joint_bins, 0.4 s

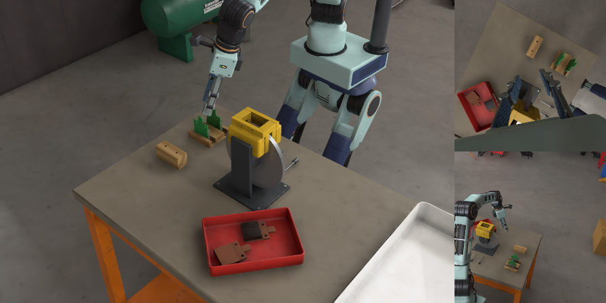R joints -27 33 -21 80 -5 61 54, 620 59 1053, 18 -24 -95, -67 -74 6, 50. Torso joints 355. Camera 1369 983 1839, -51 -58 -63, -74 67 -2

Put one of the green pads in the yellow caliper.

159 126 122 158 165 115 153 92 128
